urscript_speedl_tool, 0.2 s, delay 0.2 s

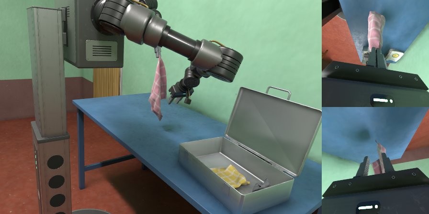R 91 333 1217, -31 74 59, -87 2 -49, 36. L -5 119 1374, 21 93 -29, 89 -6 45, 2. Base. Camera 541, 2 29 96, 100 -8 0

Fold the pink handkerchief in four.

speedl(in_tool([-0.010, -0.010, 0.003, 0.00, 0.00, 0.00]), a=5) # right
rq_move(172) # right
speedl(in_tool([-0.002, 0.001, -0.001, 0.19, -0.06, 0.44]), a=5) # left
rq_move(255) # left
set_base([0.000, 0.000, 0.00])
